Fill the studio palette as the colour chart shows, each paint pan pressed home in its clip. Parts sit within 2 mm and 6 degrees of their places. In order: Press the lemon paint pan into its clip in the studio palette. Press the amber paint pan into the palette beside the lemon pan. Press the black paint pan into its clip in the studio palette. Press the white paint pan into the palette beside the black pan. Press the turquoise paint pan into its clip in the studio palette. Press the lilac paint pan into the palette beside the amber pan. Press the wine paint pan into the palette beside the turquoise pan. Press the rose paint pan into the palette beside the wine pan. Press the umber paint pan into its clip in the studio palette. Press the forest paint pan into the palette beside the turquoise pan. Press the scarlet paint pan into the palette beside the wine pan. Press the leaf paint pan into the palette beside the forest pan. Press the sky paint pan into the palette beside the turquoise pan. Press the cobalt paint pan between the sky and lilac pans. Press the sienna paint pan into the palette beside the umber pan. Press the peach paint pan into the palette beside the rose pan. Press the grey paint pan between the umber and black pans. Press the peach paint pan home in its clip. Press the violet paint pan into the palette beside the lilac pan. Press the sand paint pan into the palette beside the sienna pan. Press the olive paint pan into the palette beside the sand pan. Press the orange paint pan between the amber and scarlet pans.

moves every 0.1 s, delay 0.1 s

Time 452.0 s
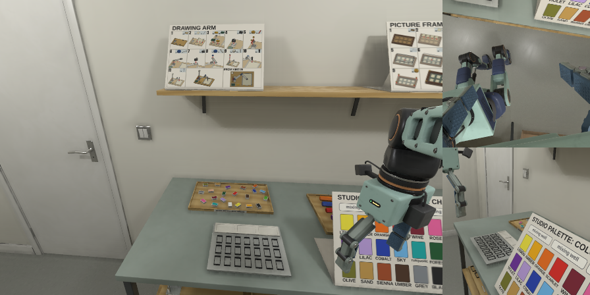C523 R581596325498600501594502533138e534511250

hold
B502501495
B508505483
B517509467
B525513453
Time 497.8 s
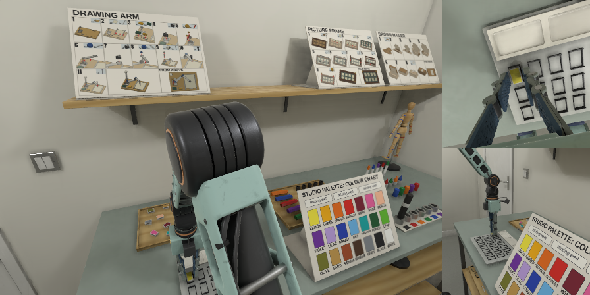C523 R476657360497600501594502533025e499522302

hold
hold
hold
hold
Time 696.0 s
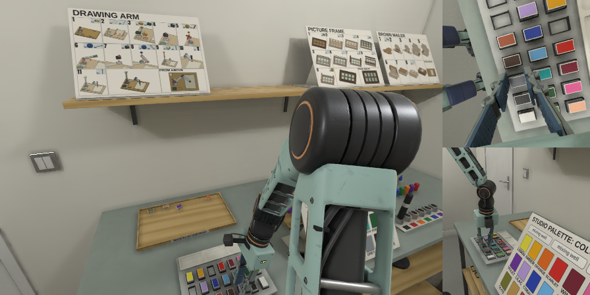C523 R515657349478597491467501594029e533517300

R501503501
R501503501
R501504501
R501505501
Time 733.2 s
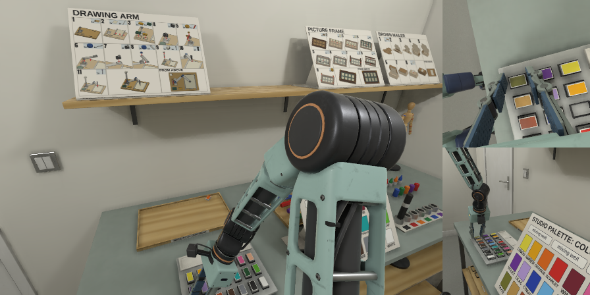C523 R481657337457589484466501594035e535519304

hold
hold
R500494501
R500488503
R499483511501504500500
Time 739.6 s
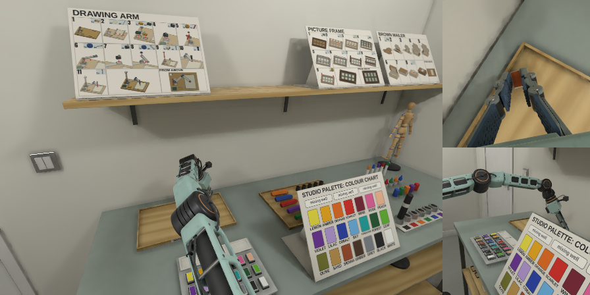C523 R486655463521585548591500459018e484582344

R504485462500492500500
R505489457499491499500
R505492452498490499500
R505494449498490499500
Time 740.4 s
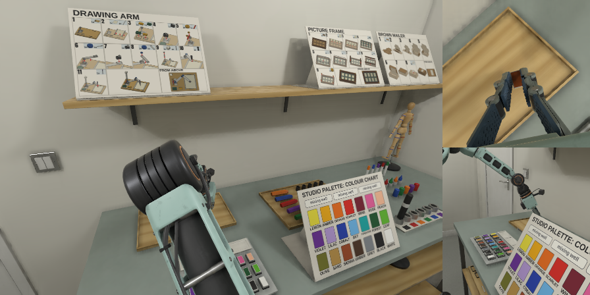C523 R489645426506585553599500488018e481537314

R506498452499489499500
R506498452498490499500
R505499450498490500500
R505499450499489500500
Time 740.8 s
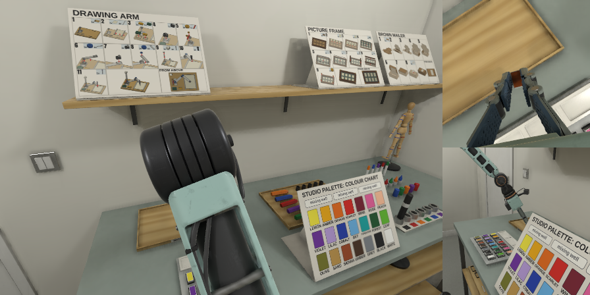C523 R491644405498585553600500505018e494523302

R505501450499489500500
R505503453499489500500
R505505459499490500500
R505506464499492500500
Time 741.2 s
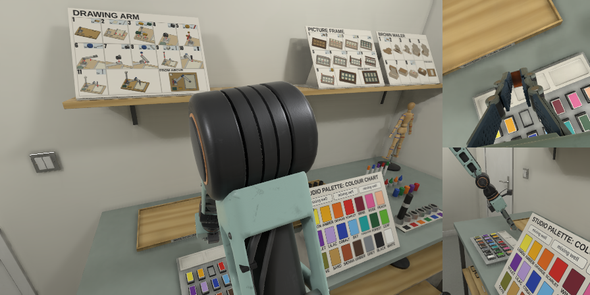C523 R492644384489585552598500522018e509515291

R504512466499493499500
R504519468499494499500
R502521477
R500517490499499501500
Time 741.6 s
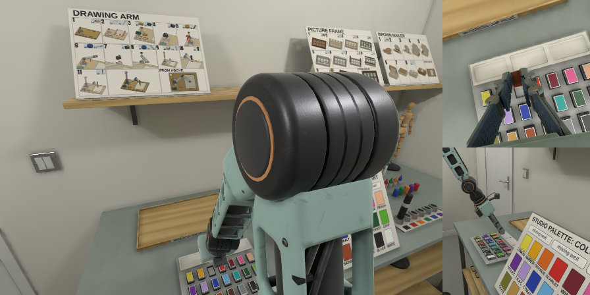C523 R494649368484585550594498533018e518513288

R499512497
R500508500
R500505501
hold
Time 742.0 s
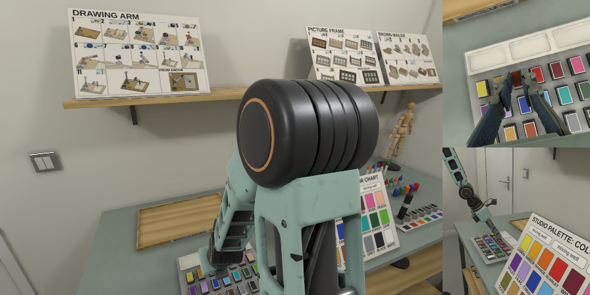C523 R494655366483585549594500534018e518514293

hold
hold
R501501499
R501503499
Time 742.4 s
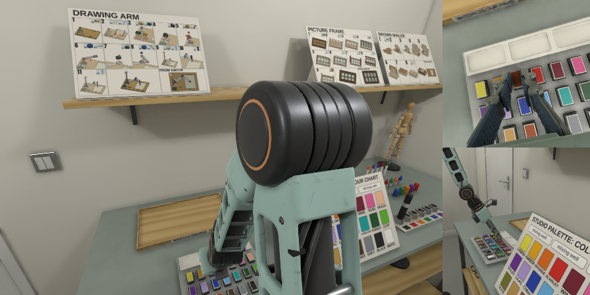C523 R494656366483585549594500534018e518515294

R500503500
R500503500
hold
R501502500
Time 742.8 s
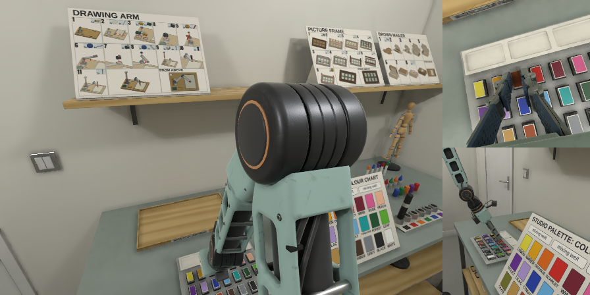C523 R494657366483586549594500534018e518515296

R500503500
R500503500
R500502500
R500503500
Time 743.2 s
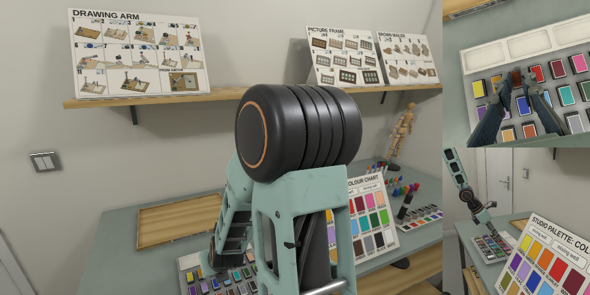C523 R494658366483585549594500534018e518516297

R500504500
R500505501
R500506501
hold
R500507501
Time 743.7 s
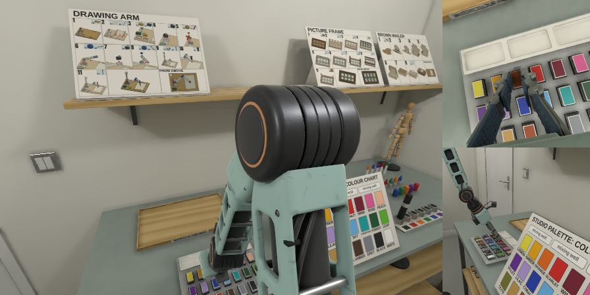C523 R494658366483585549594500534018e518516298

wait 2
R500504500
R500502500
R500501500
R501500500
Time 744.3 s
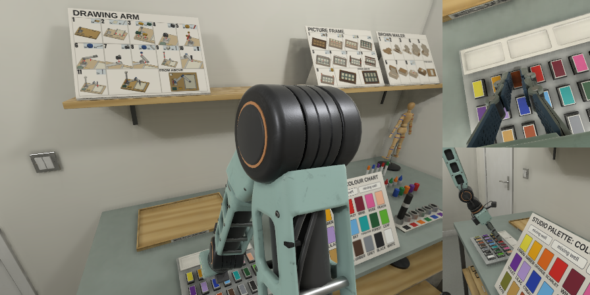C523 R494658366483585549594500534018e518516297

hold
R501499500
hold
hold
R500499500500500500514
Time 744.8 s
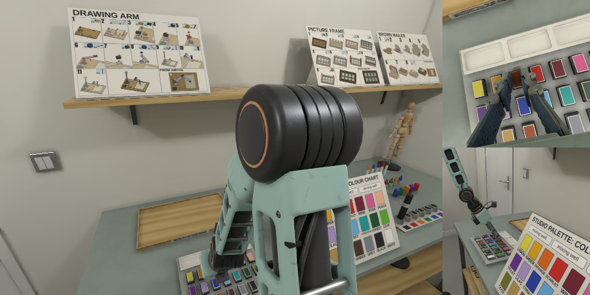C523 R494658365483585549594500534018e518516297

R500499500500500500507
hold
hold
hold
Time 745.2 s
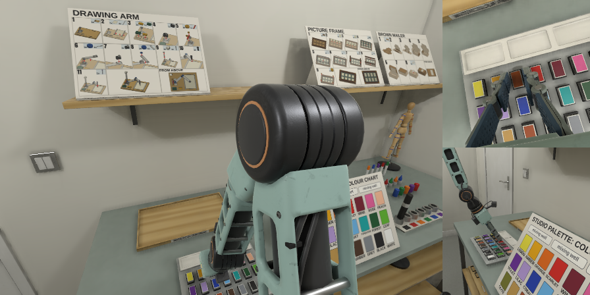C523 R494658366483585549594500534025e518515297

hold
R500495500
R500489500
R500483499497500499500
R501480499495500498500
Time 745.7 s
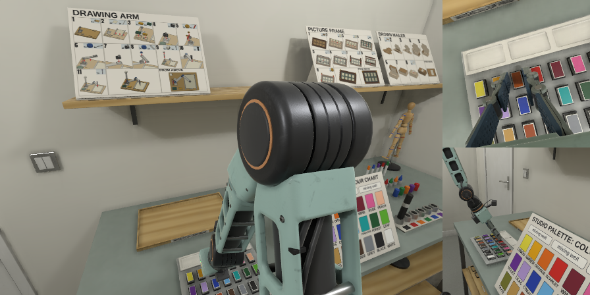C523 R494655366483585549594500534025e519514294

R500478500494500498540
R501474498491500497540
R504470497488500496540
R510467495487500495540
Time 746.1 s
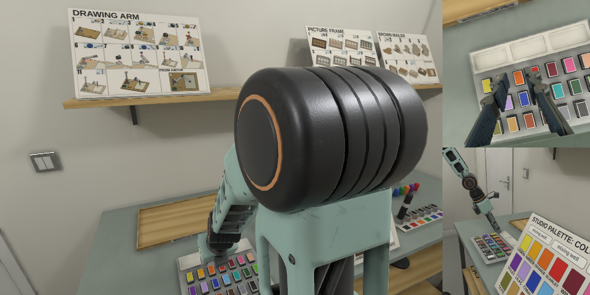C523 R494647365485589542594500534031e517511282

R516466493486500495540
R519469491486501495540
R521474490486501495540
R518482491489500496540
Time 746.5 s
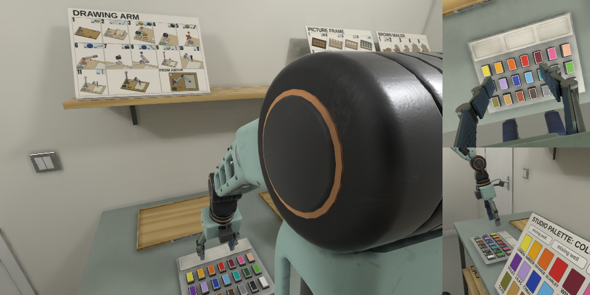C523 R499633362491597523594501534085e521510275

R513489494493500498532
R508495497496500499500
R503499499498500499500
hold
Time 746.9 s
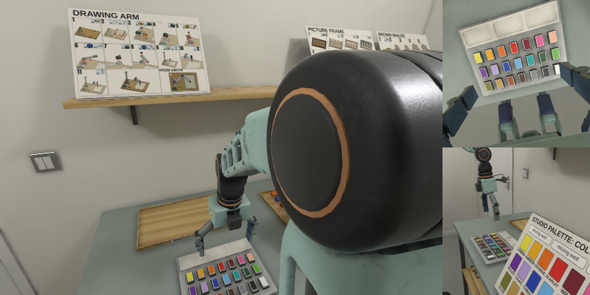C523 R506626358495599509594502534138e521510275

hold
hold
hold
hold
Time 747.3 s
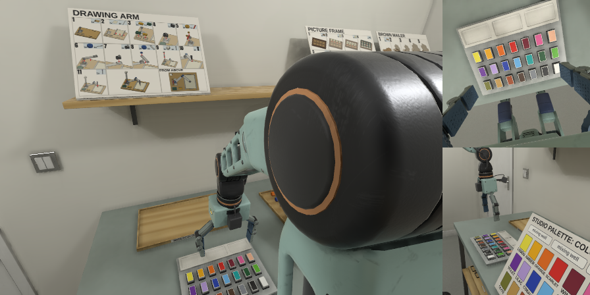C523 R506626358496600509594501534138e521510275

hold
hold
hold
hold
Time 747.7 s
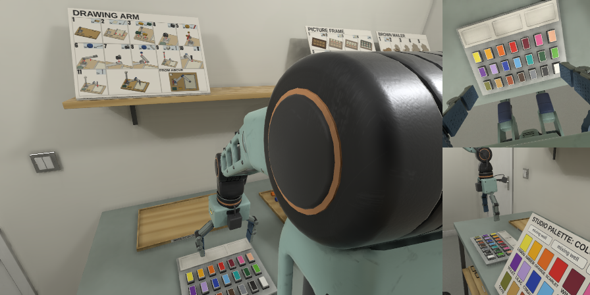C523 R506626358496600509594501534138e521510275

hold
hold
hold
hold
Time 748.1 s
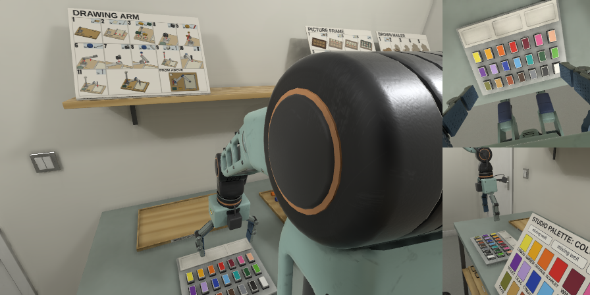C523 R506626358496600509594501534138e521510275

done
